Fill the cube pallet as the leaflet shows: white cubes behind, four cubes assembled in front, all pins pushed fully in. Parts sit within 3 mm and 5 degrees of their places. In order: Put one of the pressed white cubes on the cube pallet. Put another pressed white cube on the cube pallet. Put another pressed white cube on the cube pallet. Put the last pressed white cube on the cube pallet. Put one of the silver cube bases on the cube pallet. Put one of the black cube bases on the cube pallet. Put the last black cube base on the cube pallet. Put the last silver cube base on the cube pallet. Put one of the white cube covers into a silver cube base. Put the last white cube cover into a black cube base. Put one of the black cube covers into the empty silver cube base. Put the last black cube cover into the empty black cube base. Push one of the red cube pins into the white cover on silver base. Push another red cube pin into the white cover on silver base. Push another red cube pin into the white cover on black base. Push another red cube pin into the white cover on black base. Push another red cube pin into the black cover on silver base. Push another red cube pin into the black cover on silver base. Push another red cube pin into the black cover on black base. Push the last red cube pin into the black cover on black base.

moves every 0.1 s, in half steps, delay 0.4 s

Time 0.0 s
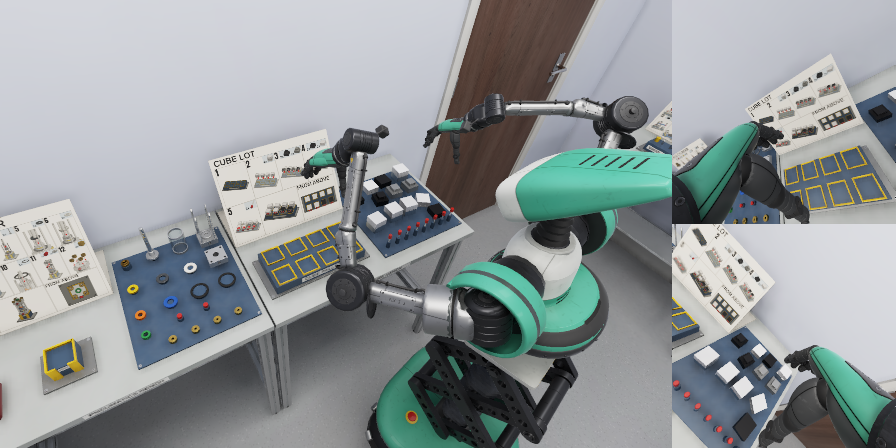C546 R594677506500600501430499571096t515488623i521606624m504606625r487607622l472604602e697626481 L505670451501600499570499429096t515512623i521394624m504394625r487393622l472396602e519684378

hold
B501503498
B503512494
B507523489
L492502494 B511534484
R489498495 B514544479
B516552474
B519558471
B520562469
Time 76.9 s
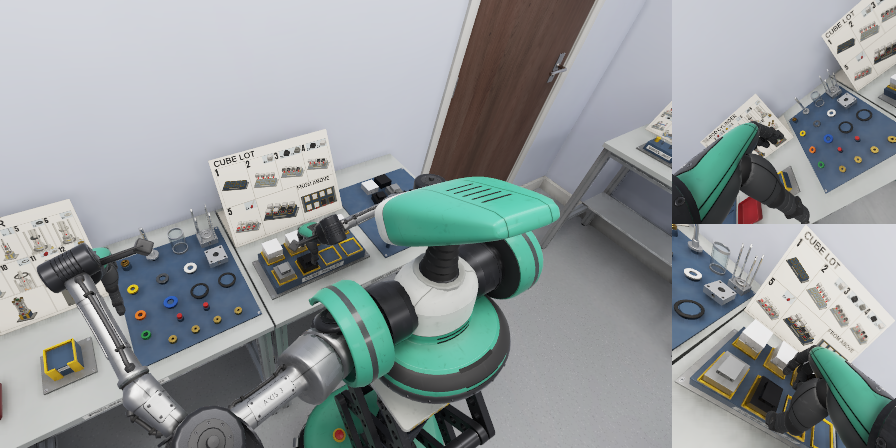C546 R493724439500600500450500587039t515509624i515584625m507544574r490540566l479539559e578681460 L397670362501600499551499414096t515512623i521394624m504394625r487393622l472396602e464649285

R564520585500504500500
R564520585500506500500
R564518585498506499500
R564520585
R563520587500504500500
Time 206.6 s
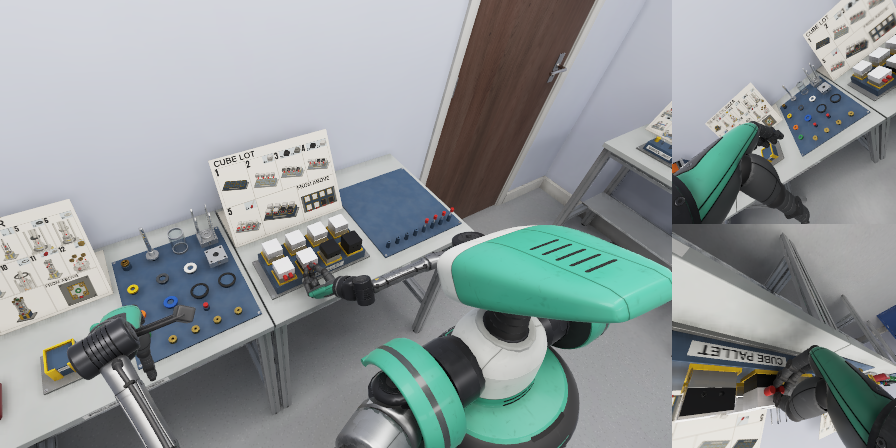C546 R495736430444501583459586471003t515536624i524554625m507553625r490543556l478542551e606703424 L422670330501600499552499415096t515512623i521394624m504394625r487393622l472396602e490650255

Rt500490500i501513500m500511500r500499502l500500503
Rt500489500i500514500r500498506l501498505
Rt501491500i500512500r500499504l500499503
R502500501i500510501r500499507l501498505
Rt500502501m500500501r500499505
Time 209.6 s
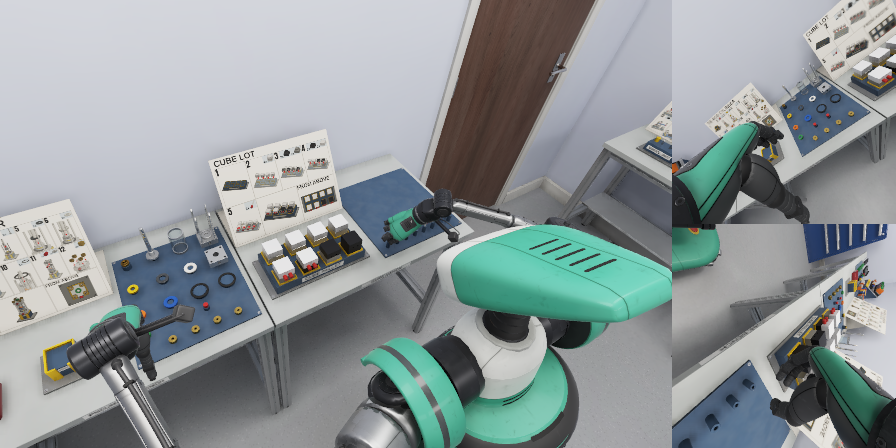C546 R564726463490579560419529449025t515526625i524567626m507566626r490540566l479539560e664689428 L422670331501600499552499415096t515512623i521394624m504394625r487393622l472396602e490649255

R566502559468520504500
R566500559468520504500
R563500556471520503500
R557502551473518502500
R541514537480514502500
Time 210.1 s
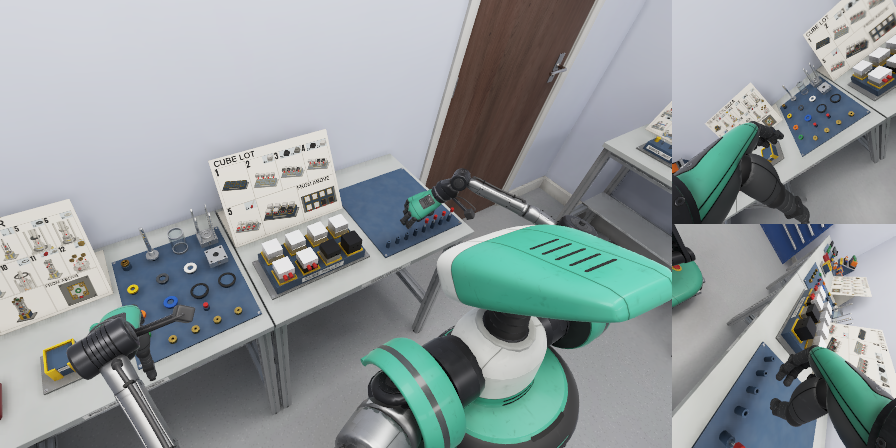C546 R581726477496593535410511459025t515526625i524567626m507566626r490540566l479539560e670685425 L422670331501600499552499415096t515512623i521394624m504394625r487393622l472396602e490649255

R524524521487508501500
R509520508
R503508503
hold
hold
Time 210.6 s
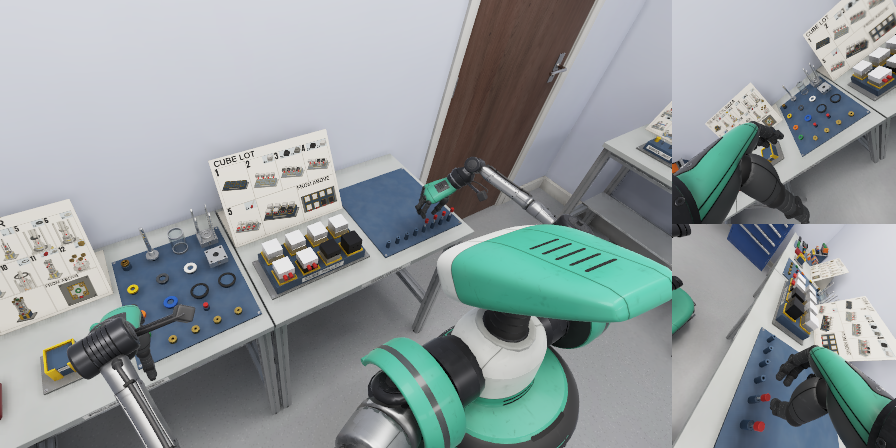C546 R596728488496599513404499472025t515526625i524567626m507566626r490540566l479539560e668686426 L422670331501600499552499415096t515512623i521394624m504394625r487393622l472396602e490649255

hold
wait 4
R501512498500502500500
R501524498500504500500
R500530500
R500526500
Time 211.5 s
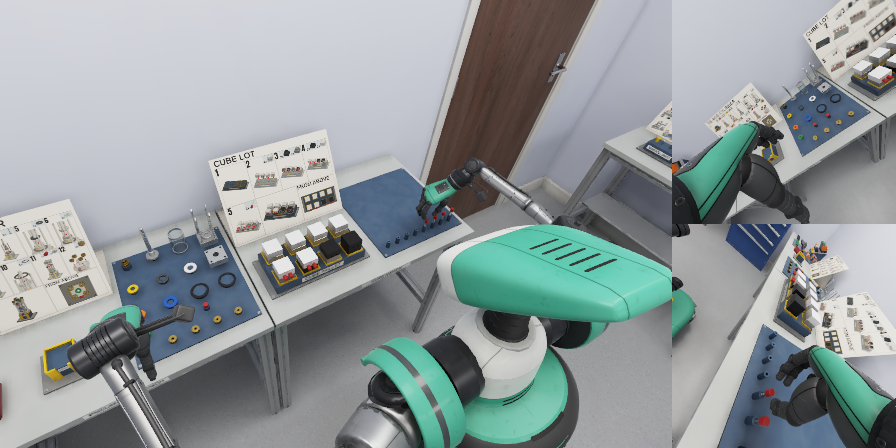C546 R596730489496599512404500472025t515526625i524567626m507566626r490540566l479539560e667686427 L422670331501600499552499415096t515512623i521394624m504394625r487393622l472396602e490649255

R500516500
R500506500
hold
hold
hold
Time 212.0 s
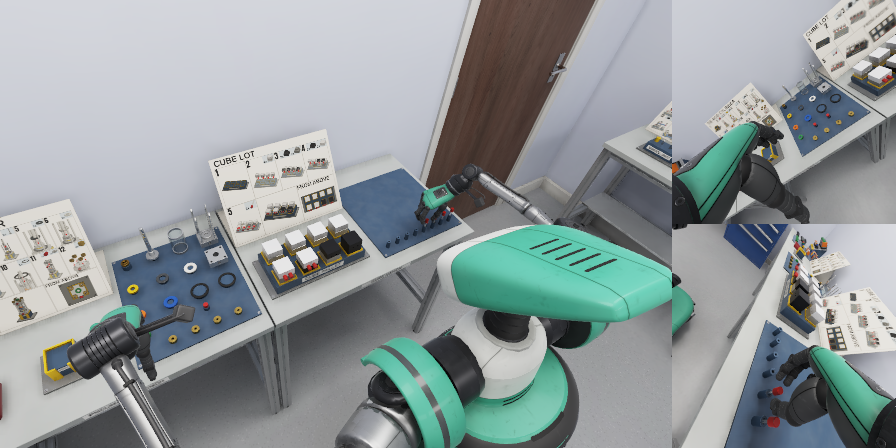C546 R597736489497599512404500474025t515526625i524567626m507566626r490540566l479539560e668688426 L422670331501600499552499415096t515512623i521394624m504394625r487393622l472396602e490649255

Rt500506500i500494500m500494500
hold
Rt500506500i500494500m500494500
Rt499506500i500494500m500494500
Rt499505500i500494500m500494500
Rt500506500i500494500m500494500
Rt500506500i500494500m500494500
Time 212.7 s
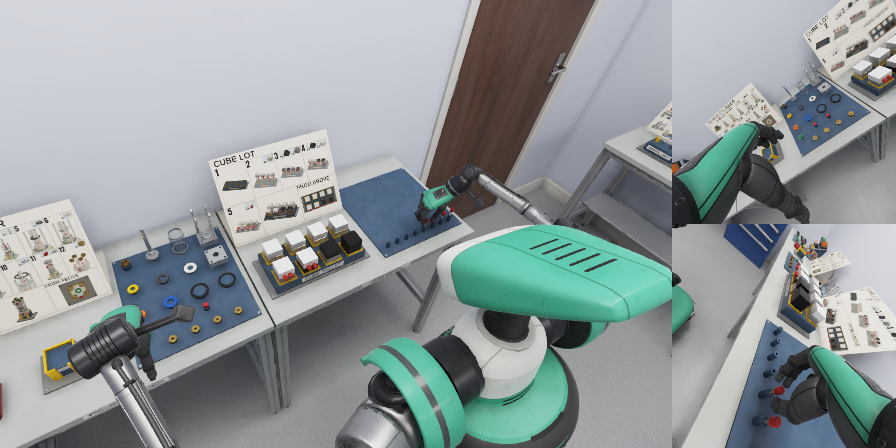C546 R597737489497599512403500474020t515529625i524564626m507564626r490540566l479539560e668688426 L422670331501600499552499415096t515512623i521394624m504394625r487393622l472396602e490649255

Rt500503499i499497499m500498499
Rt501507497i499497498m499497497r500500499l500500499
Rt501512495i498496497m499495496r500500497l501500497
Rt502514495i499494498m499494497
R500498500t501512496i498493498r500500497
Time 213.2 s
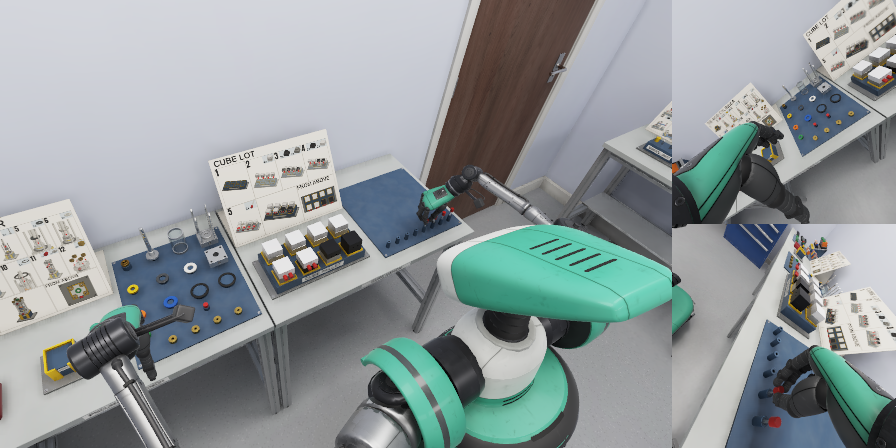C546 R597736489497599512403500474005t515536625i524556626m507556626r490540566l479539560e668688426 L422670331501600499552499415096t515512623i521394624m504394625r487393622l472396602e490649255

Rr500500497l501501497
Rm500496498
R500488500r500500497
R500470500r500500497l500500498
R500456500
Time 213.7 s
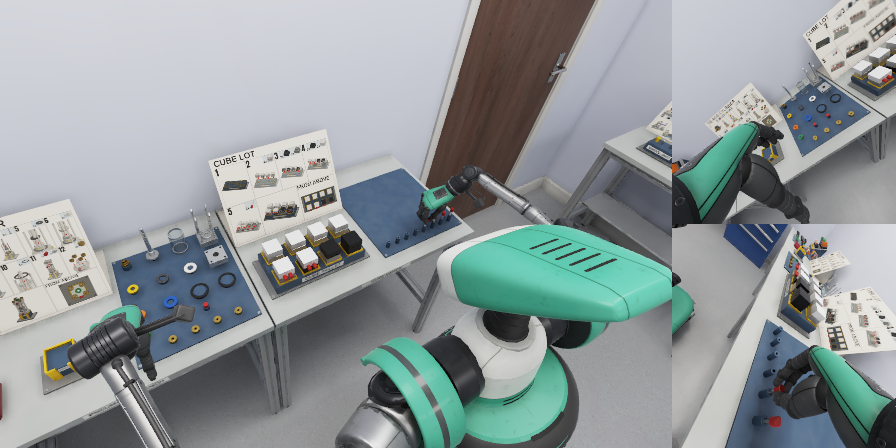C546 R597737489497599512403500474002t515538624i524556626m506554625r490540563l479539557e668688426 L422670331501600499552499415096t515512623i521394624m504394625r487393622l472396602e490649255

R501452498r500501497l500500498e505480504
R496460494503498499500
R487470486510494498500
R475484472518488499500m500497499r499501499l500501499
R463496460525484498500
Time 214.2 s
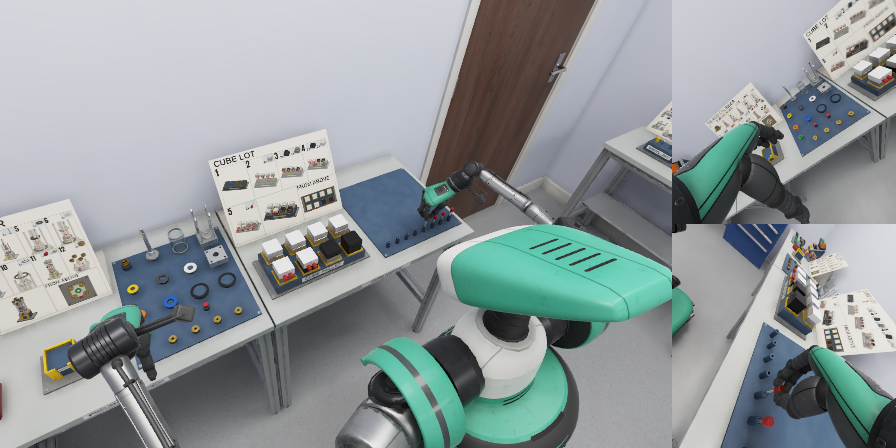C546 R597731489497599512403500474002t515538624i524556626m506554625r490540559l479540553e668687426 L422670331501600499552499415096t515512623i521394624m504394625r487393622l472396602e490649255

R455506452529480497500
R450510448532480496500i498492497r500502499l500501499
R453510447532480496500
R452508449532478496500
R452508449531478498500
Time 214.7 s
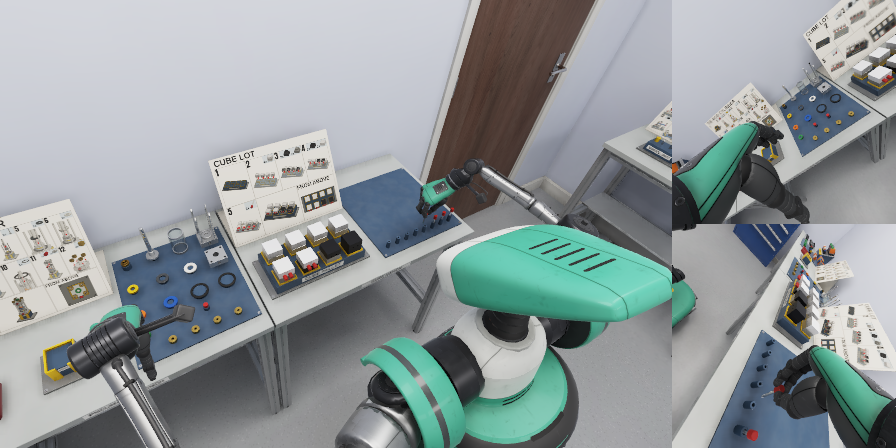C546 R591725484497597524406505467002t515538624i524556626m506554625r490541557l479541551e671684425 L422670331501600499552499415096t515512623i521394624m504394625r487393622l472396602e490650255

R452510449531478498500
R452510451532480496500
R452510451532480496500
R453510452532478496500
R454510450534478497500e484512506
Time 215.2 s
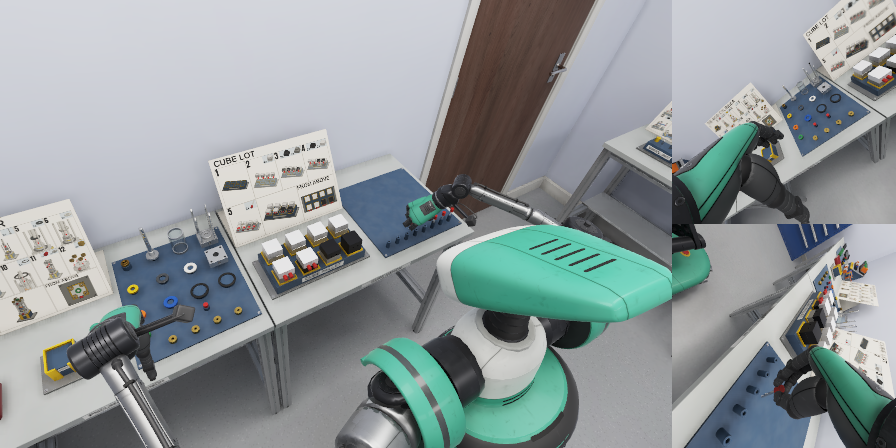C546 R580727474494588548413519454002t515538624i524556626m506554625r490543556l478542551e673685424 L422670331501600499552499415096t515512623i521394624m504394625r487393622l472396602e489650255

R454510450533480499500
R453508452531480498500
R455510452532478496500
R455510452532478496500
R455510452532480496500
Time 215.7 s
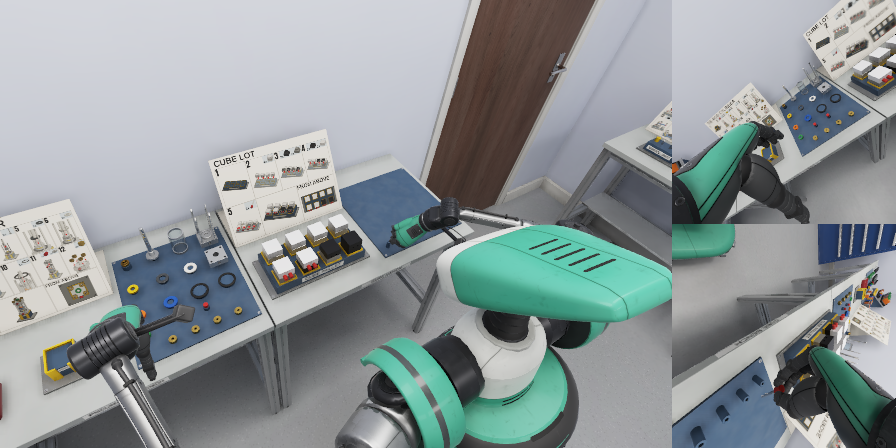C546 R567729462486571569424537447002t515538624i524556626m506554625r490543556l478542551e669689425 L422670331501600499552499415096t515512623i521394624m504394625r487393622l472396602e490650255

R453510453534480497500t500511497
R453510453534478497500
R454510454532478496500
R454510454532480496500
R454512454532480496500
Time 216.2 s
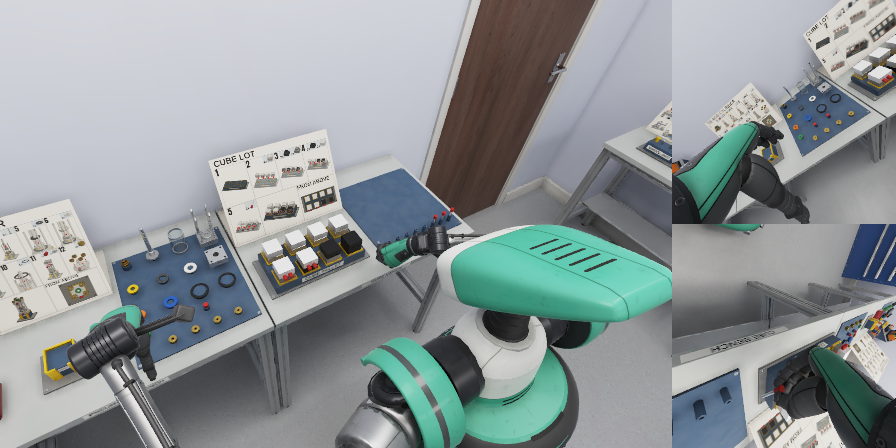C546 R552732448472546584437557448002t515538624i524556626m506554625r490543556l478542551e661696426 L422670331501600499552499415096t515512623i521394624m504394625r487393622l472396602e490649255

R454512454532480496500
R455510457534478497500
R456510459532480496500
R460510466528482497500
R464506482520486498500
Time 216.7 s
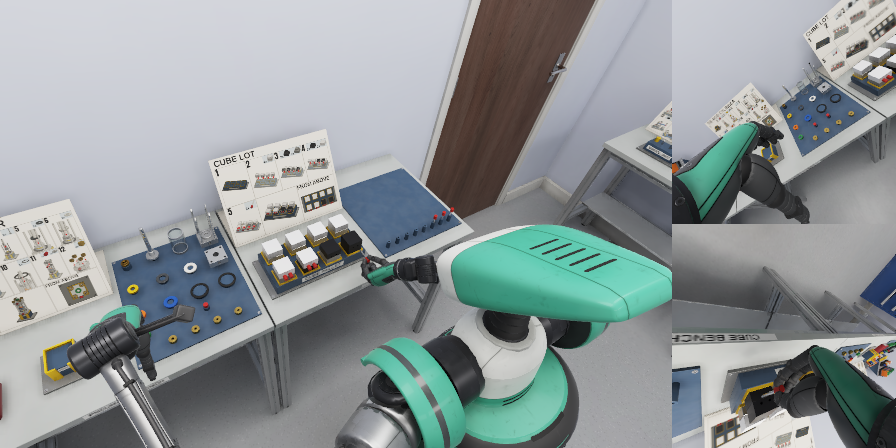C546 R539734437457522588449574456002t514538624i524556626m506554625r490543556l478542551e649705426 L422670331501600499552499415096t515512623i521394624m504394625r487393622l472396602e490649255

R471502507512492498500
R479500517504496500500
R491500511
R497500503
hold
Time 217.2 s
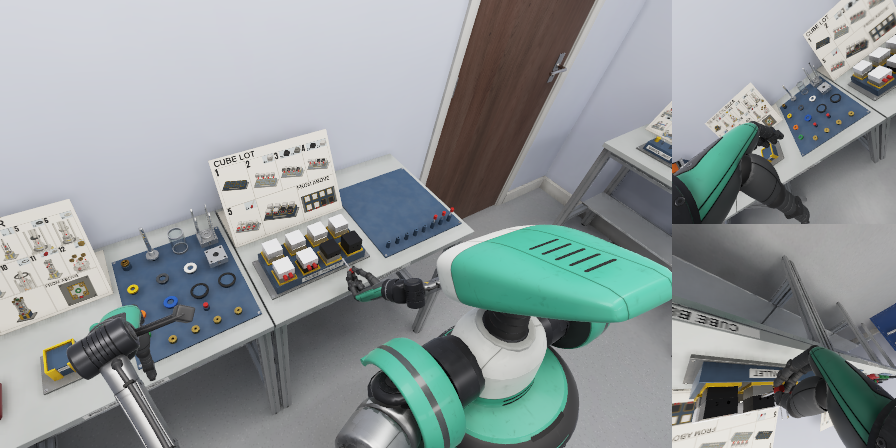C546 R528736427444502583458585469002t514538624i524556626m506554625r490543556l478542551e639710425 L422670331501600499552499415096t515512623i521394624m504394625r487393622l472396602e490649255

hold
hold
hold
hold
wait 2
R500500504499502497500
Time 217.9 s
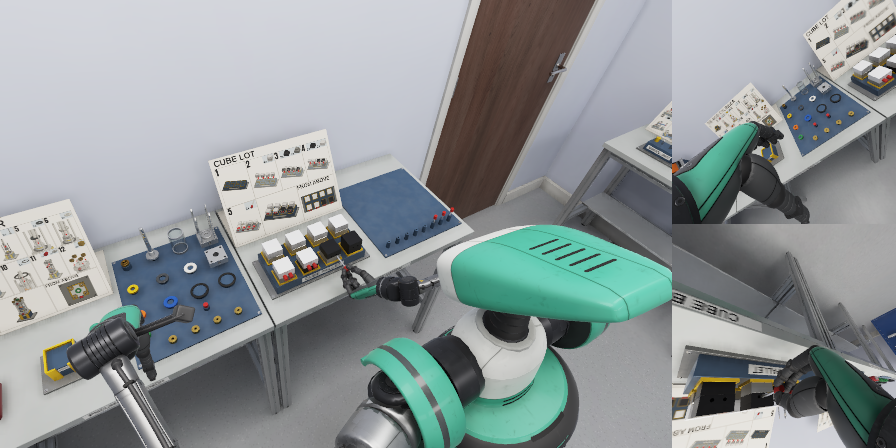C546 R524736430442500581459586471002t514538624i524556626m506554625r490543556l478542551e637710425 L422670331501600499552499415096t515512623i521394624m504394625r487393622l472396602e490649255

R501500509497502497500
R499498506t502510496i498491496
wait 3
Rt501509497i498493497m500498499
Rt501508498i499494498m500499500
hold
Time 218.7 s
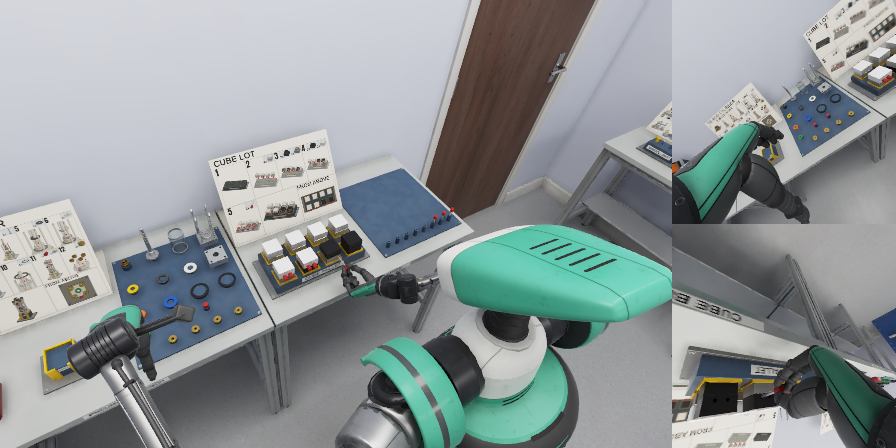C546 R524736431442502582460586470002t514538624i524555625m506554625r490543556l478542551e637709426 L422670331501600499552499415096t515512623i521394624m504394625r487393622l472396602e490649255

Rl500500501
Rm500498499
hold
hold
R499500502500498500500
R499500502500494500500
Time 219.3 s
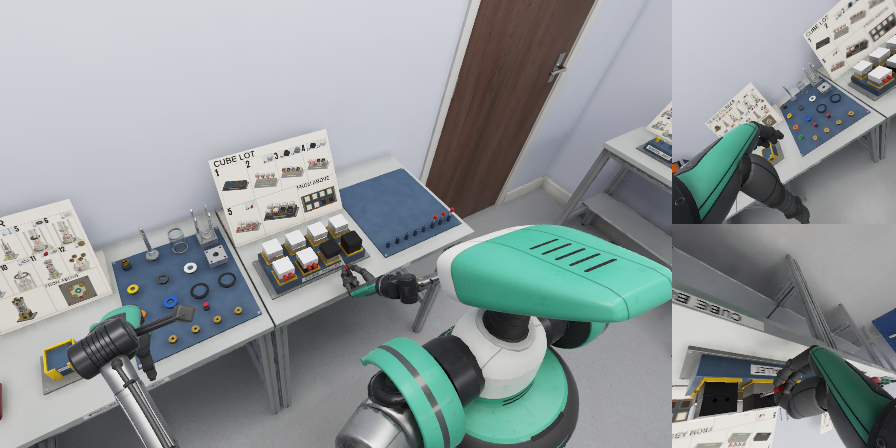C546 R524736431442502582460586470002t514538624i524556625m506554626r490543556l478542551e637709426 L422670331501600499552499415096t515512623i521394624m504394625r487393622l472396602e490649255

R500498500500494500500
R500498500500494500500
hold
hold
hold
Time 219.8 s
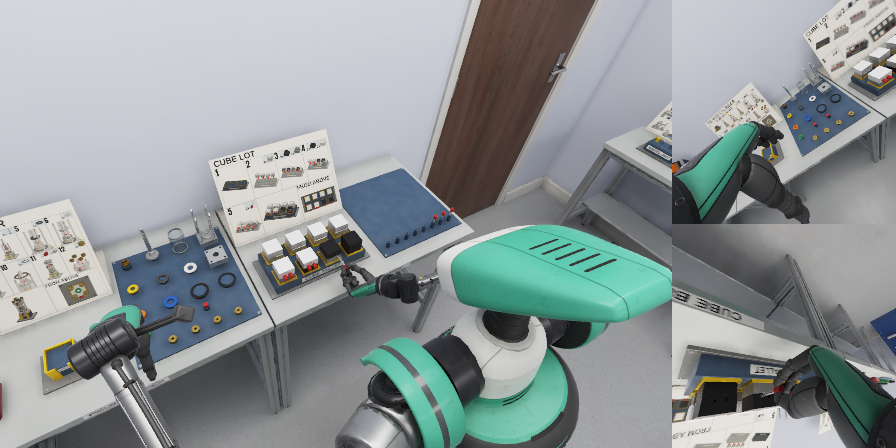C546 R524736431441502581460587469002t514538624i524555625m506554626r490543556l478542551e637709426 L422670331501600499552499415096t515512623i521394624m504394625r487393622l472396602e490649255

hold
hold
Rt502507498
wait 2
R501500503
R500500504
R497498507
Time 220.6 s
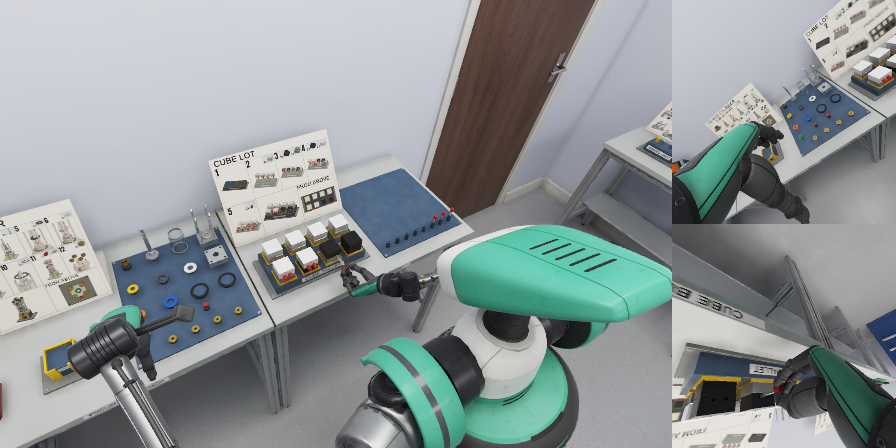C546 R524736431439502579461586468002t514538624i524555625m506554626r490543556l478542551e638708426 L422670331501600499552499415096t515512623i521394624m504394625r487393622l472396602e490649255

R495498507
hold
R499500502
hold
hold
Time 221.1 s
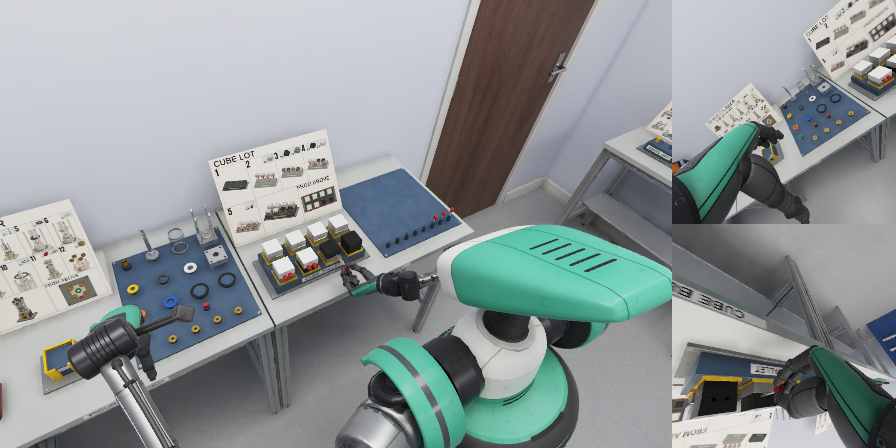C546 R524736432439502579461586468002t514537624i524555625m506554626r490543556l478542551e638708426 L422670331501600499552499415096t515512623i521394624m504394625r487393622l472396602e490649255

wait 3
R490500518502500501500
R479500534
R474500539
R477498534502502501500
R483498525
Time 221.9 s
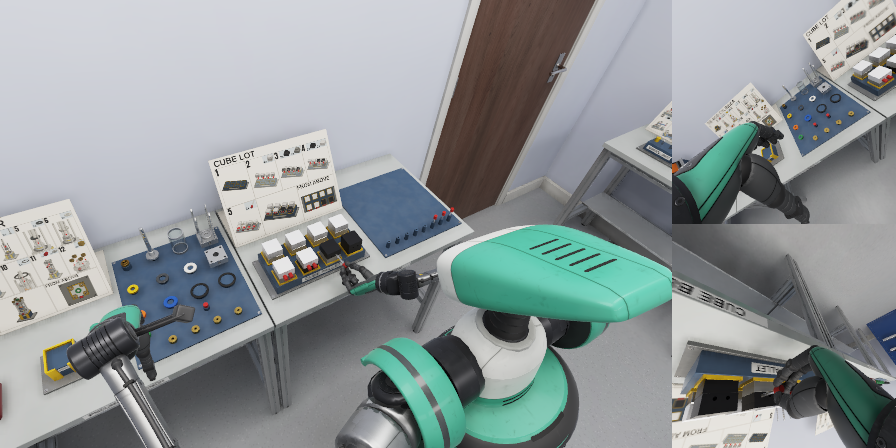C546 R523736433439501579461586468002t514537624i524555625m506554626r490543556l478542551e638708427 L422670331501600499552499415096t515512623i521394624m504394625r487393622l472396602e490649255

R488500517
R496500509
R498500504
hold
hold
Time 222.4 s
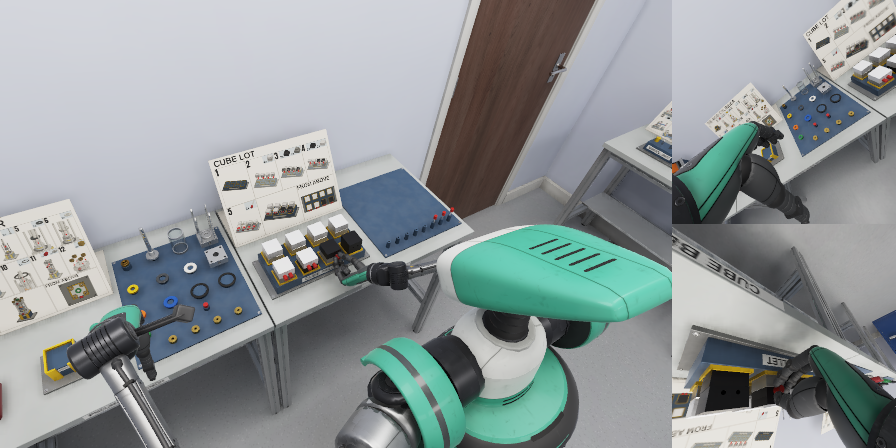C546 R518736441440500580460587470002t514537624i524555625m506554626r490543556l478542551e634707428 L422670331501600499552499415096t515512623i521394624m504394625r487393622l472396602e490649255

Rt502506498i498495498
Rt501502500i499498500m500499500
Rt500499500i500501500m500501500
Rt500499500i500501500m500502500
Rt500498500i500502500m500503500
Rt500498500i500503500m500503500
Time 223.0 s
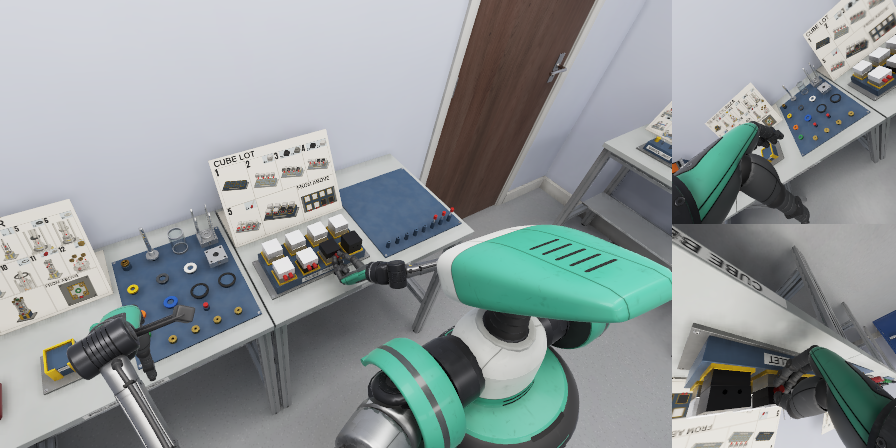C546 R517736442440500580460587470002t514537624i524555625m506554625r490543556l478542551e634706428 L422670330501600499552499415096t515512623i521394624m504394625r487393622l472396602e490649255

Rt500494500i500506500m500507500r500499501l500499501
Rt501489500i500511500m500511500r500500503l500500503
Rt501488500m500509500r500499504l500499504
Rt501489500i500505500r500497505
Rt501495500m500501500r500498506l501497504
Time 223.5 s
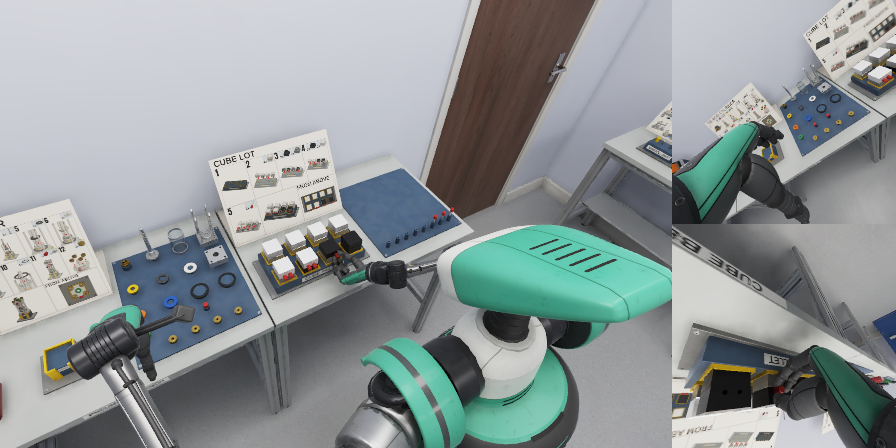C546 R517736442440500580460587470006t514535625i524557626m506557626r490543556l478542551e634706428 L422670331501600499552499415096t515512623i521394624m504394625r487393622l472396602e490649255

R500500500t500502500i500502500r500500504l501498503
Rt500504500r500501503l501499503
Rt500504500r500500502
R503500497i500502501l501500502
R514498482497500501500i500503501
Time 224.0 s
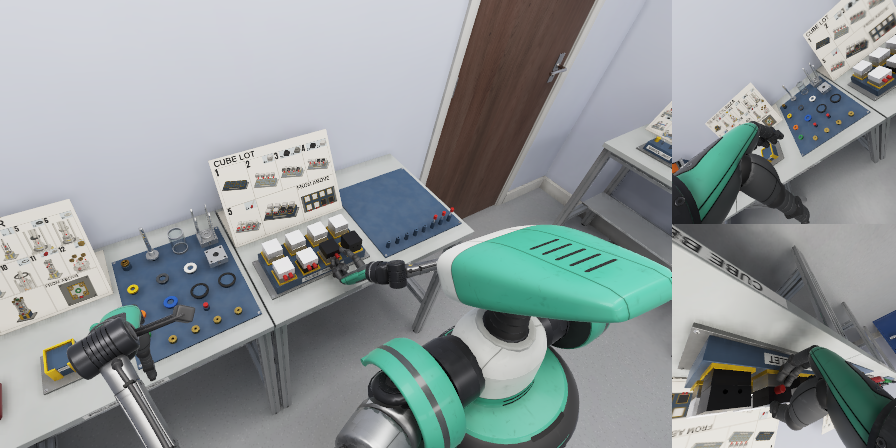C546 R517736442440500580460587470029t515523624i524566625m506567626r490541561l478541555e634706428 L422670331501600499552499415096t515512623i521394624m504394625r487393622l472396602e490649255

R528498471495502502500l500500501
R541496485488508502500i500499500
R549494512478514501500
R550490530472518503500e542476509
R551490537471520503500e543474507
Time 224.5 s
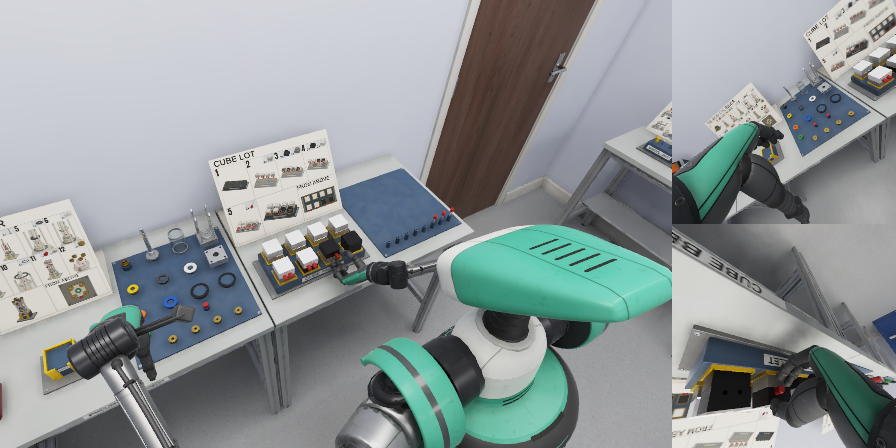C546 R518736441440500580460586469026t515526624i524568626m506567626r490541566l479539560e635707428 L422670331501600499552499415096t515512623i521394624m504394625r487393622l472396602e490649255

R552490540469520502500e544474504
R553492538469520502500
R553490538468520504500
R555490539468522504500
R554490541471522503500
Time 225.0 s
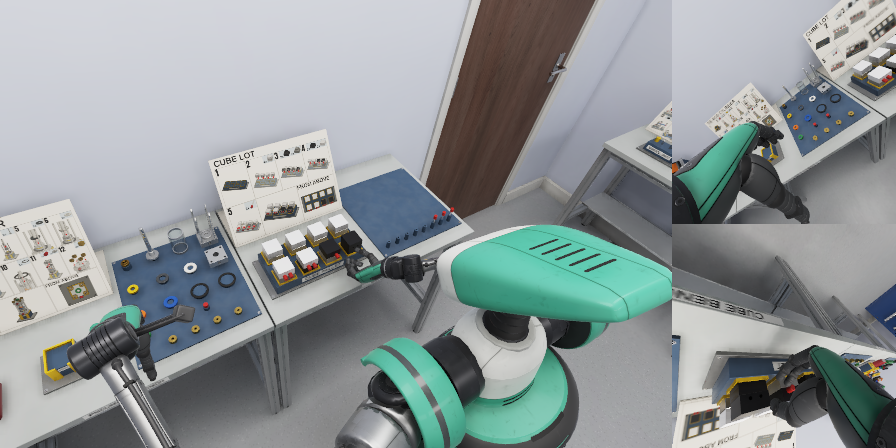C546 R531734444450515585454579459026t515526624i524567626m506567625r490541566l478539560e645703428 L422670331501600499552499415096t515512623i521394624m504394625r487393622l472396602e490650255

R552492540471520503500
R552490540469520502500
R554490541469520502500
R553490543469520502500
R553492543469520502500
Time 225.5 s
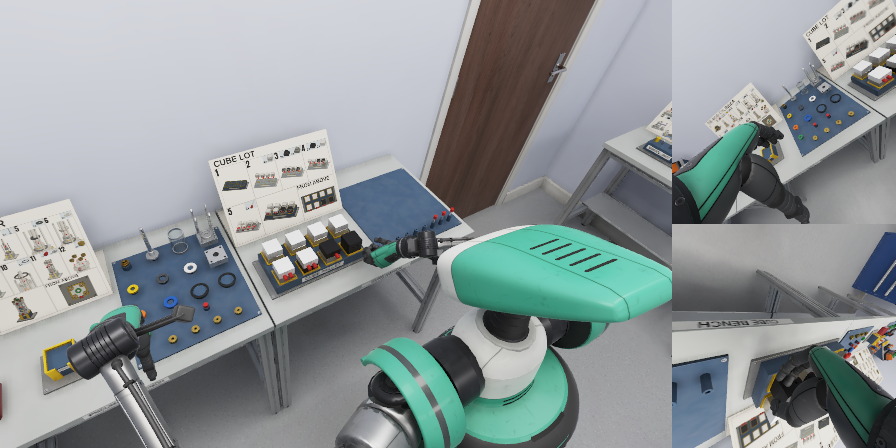C546 R546733454465538586442563448026t515526624i524567626m506567625r490541566l478539560e657696428 L422670331501600499552499415096t515512623i521394624m504394625r487393622l472396602e490649255

R553492543471520503500
R556492542470520504500
R556490542468520504500
R553490543469520502500
R553492543469520502500
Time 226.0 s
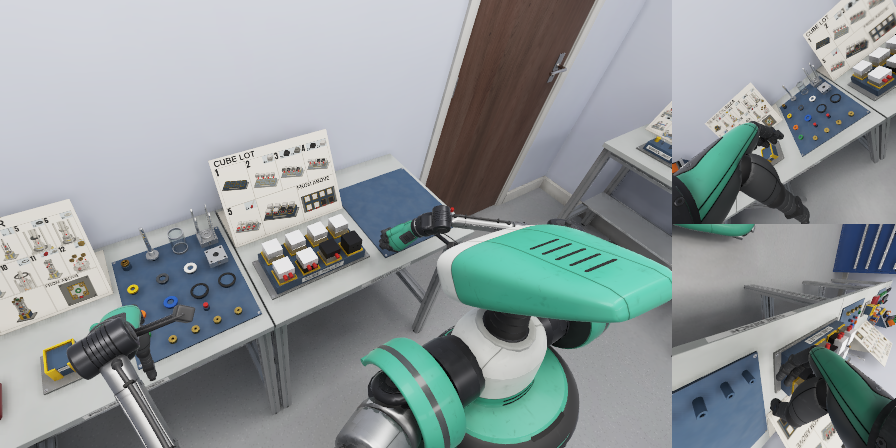C546 R561731464479561577431546444026t515526624i524567626m506567625r490541566l478539560e667689426 L422670331501600499552499415096t515512623i521394624m504394625r487393622l472396602e490649255

R555492543469520502500
R555492543469520502500
R555492543469520502500
R555492543471520503500
R555492543471520503500
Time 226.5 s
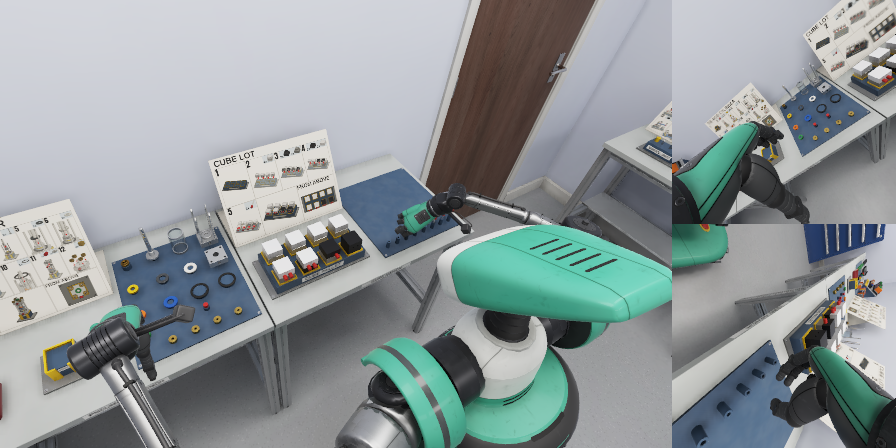C546 R574729473488578562421530447026t515526624i524567626m506567625r490541566l478539560e673684424 L422670331501600499552499415096t515512623i521394624m504394625r487393622l472396602e490649255

R555492543469520502500e492494508
R555494543469520502500
R553494543471520501500
R547496538473518502500
R534508528482512501500
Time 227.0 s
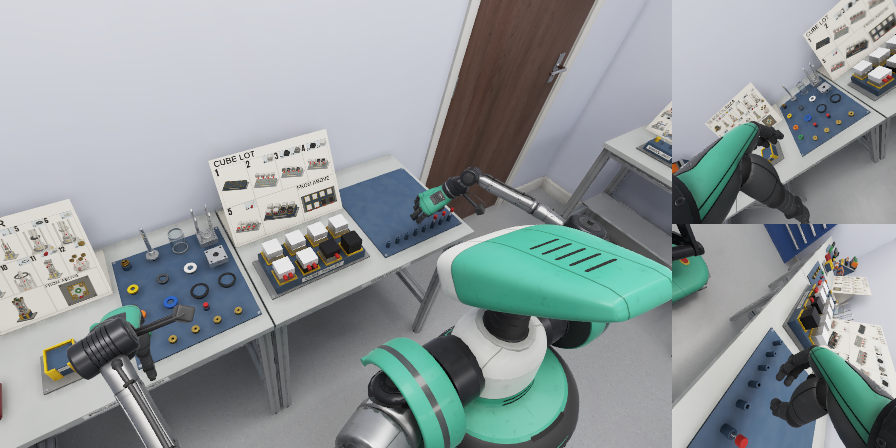C546 R591728485495593537410512458026t515526624i524567626m506567625r490541566l478539560e674682424 L422670331501600499552499415096t515512623i521394624m504394625r487393622l472396602e490649255

R519520517491506501500
R508518506496504498500
R504508502498502499500
hold
hold
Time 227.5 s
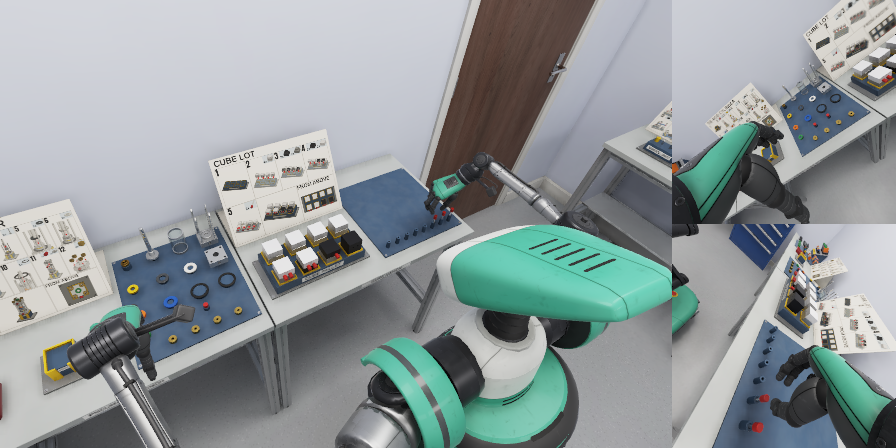C546 R604727493496599514404500471026t515526624i524567626m506567625r490541566l478539560e670682427 L422670331501600499552499415096t515512623i521394624m504394625r487393622l472396602e490650255

hold
hold
hold
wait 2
R500514500
R500528500500502500500
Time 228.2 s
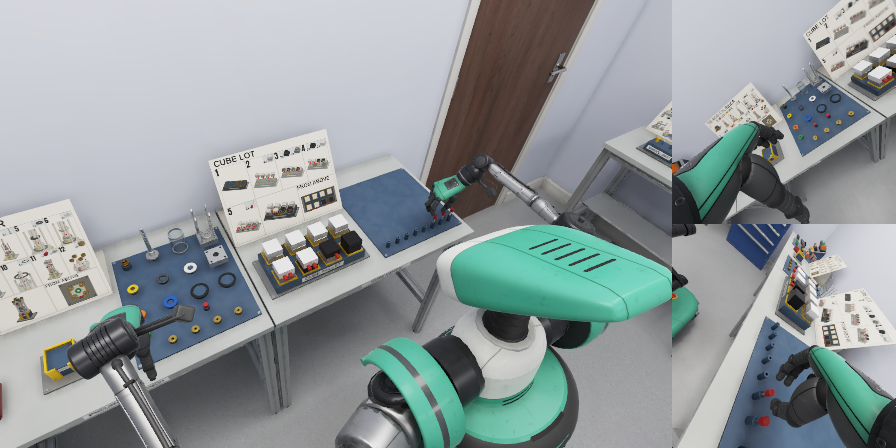C546 R605730494496599512404500472026t515526624i524567626m506567625r490541566l478539560e669683427 L422670331501600499552499415096t515512623i521394624m504394625r487393622l472396602e490650255

R500532500
R500528500
R500516500
R500506500
hold
R500500500
